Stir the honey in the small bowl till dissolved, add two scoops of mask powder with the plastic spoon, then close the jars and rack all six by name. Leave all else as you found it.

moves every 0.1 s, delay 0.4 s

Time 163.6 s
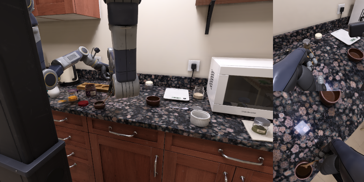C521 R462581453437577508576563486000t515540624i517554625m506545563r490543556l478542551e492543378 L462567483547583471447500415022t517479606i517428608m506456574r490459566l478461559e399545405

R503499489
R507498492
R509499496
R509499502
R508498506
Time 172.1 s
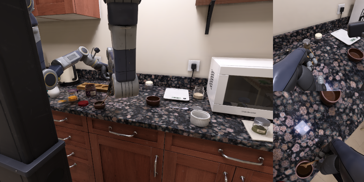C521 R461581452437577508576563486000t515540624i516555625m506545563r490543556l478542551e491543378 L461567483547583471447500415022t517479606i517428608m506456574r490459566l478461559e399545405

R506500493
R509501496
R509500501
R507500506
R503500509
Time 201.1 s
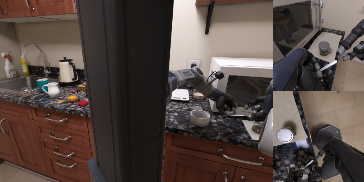C521 R611571377467562572513578439009t515529624i515564626m506543574r490540566l478540559e573545305 L605585393522582448408500460000t518465607i519448608m507455567r490458559l478460553e515540356

hold
R499500500
hold
R498499500
hold
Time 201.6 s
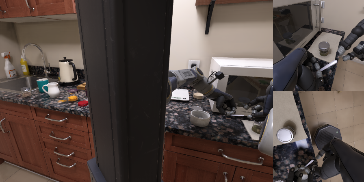C521 R611571377467562572513578439009t515529624i515564626m506543574r490540566l478540559e573545305 L605585393522582448408500460000t518465607i519448608m507455567r490458559l478460553e515540356

R499500500501500500500
R500505500505498499500
R500510501510495498500
R499512501514494498500
R499512502514494498500
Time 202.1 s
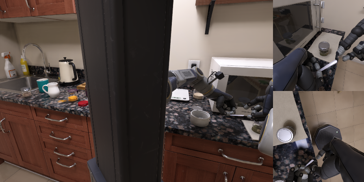C521 R611571377467561572513578439009t515529624i515564626m506543574r490540566l478540559e573545305 L605585393522582448408500460000t518465607i519448608m507455567r490458559l478460553e515540356

R498510505510496498500
R497508508505498499500
R495505508502499500500
R495503508
hold
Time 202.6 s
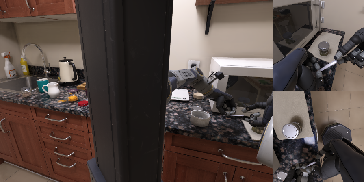C521 R610576379462547580521588458009t515529624i515564626m506543574r490540566l478540559e567545298 L605585393522583448408500460000t518465607i519448608m507455567r490458559l478460553e515540356

R498500501
hold
hold
hold
hold
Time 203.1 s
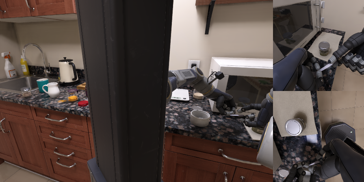C521 R609578382461545580521589460009t515529624i515564626m506543574r490540566l478540559e567545298 L605585393522582448408500460000t518465607i519448608m507455567r490458559l478460553e515540356

Rt500504500i500495500
hold
Rt500504500i500494500
Rt500504500i501494500
Ri501494500
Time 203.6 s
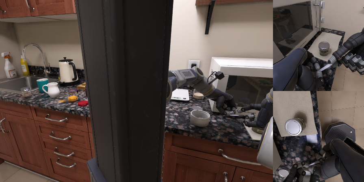C521 R609578382461545580521589460008t515530624i515563626m506543574r490540566l478540559e567545298 L605585393522582448408500460000t518465607i519448608m507455567r490458559l478460553e515540356

Rt500504500i501494500
Rt500504500i500495499
Rt500504500
Rt500500499
Rt500504498i501494498m500500499r500500499
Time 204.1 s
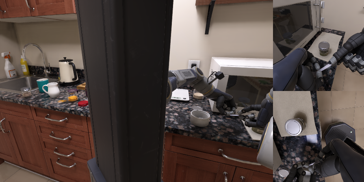C521 R609578382461545580521589460000t515536624i516554626m506543574r490540566l478540559e567545298 L605585393522582448408500460000t518465607i519448608m507455567r490458559l478460553e515540356

Rt501508497i502489496m500500497r500500497l501500497
Ri502490497
Rt501509497m500500497r500500497
Ri501492497m500500497r500500497l500500498
Rm500500497l500500498
